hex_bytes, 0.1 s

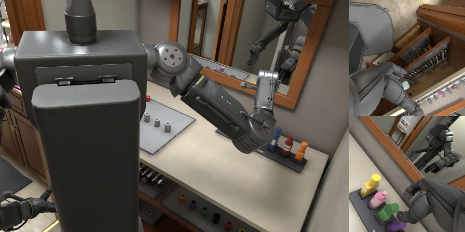R 390 611 1024, 1 100 4, 37 -5 93, 38, tips 13 14 104, 20 65 105, 5 65 105, -8 33 54, -18 33 49. L -328 806 702, 52 -22 82, -22 -97 -12, 81, tips 13 10 103, 18 -89 104, 3 -90 105, -11 -90 102, -24 -88 86. Base. Camera 1621, 4 56 83, 100 -8 0

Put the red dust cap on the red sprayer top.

93585184D7F880E78784E8008008008008008008008008008008008007FC7F8810800800800800800800000800800800800800800800800800800800800800800800800800800
